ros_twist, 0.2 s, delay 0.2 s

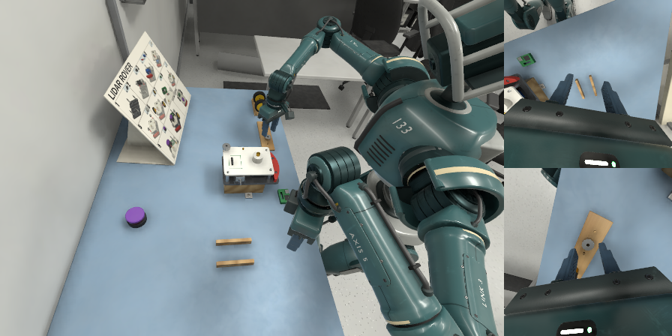R 403 -197 53, 0 0 -100, 61 79 0, 40. L 318 292 201, 0 0 -100, 26 97 0, 54. Base. Camera 436 550 675, 0 -66 -75, -98 -14 12

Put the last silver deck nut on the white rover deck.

right_twist: {linear: {x: 0.000, y: 0.000, z: 0.000}, angular: {x: 0.00, y: 0.00, z: 0.00}}
right_gripper: {position: 0.040}
left_twist: {linear: {x: 0.000, y: 0.000, z: 0.000}, angular: {x: 0.00, y: 0.00, z: 0.00}}
left_gripper: {position: 0.054}
cmd_vel: {linear: {x: 0.000, y: 0.000}, angular: {z: 0.00}}
